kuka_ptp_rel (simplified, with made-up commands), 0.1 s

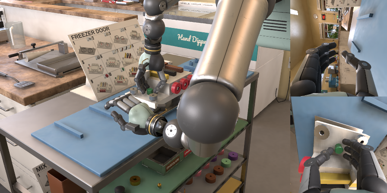R joints 91 -7 -110 81 -69 -2 158, 492 101 96, 11 0 -99, 93 34 10, 28, tips 0 -23 145, 23 18 146, 0 23 148, -23 19 146. L joints -29 60 -45 117 67 4 38, 418 352 133, 100 0 0, 0 0 -100, 14, tips 0 17 145, 23 -15 147, 0 -15 147, -23 -15 147. Torso joints 890. Base. Camera -231 930 566, 61 -67 -42, -75 -66 -4

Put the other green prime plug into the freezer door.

R: GRIP(30.4)
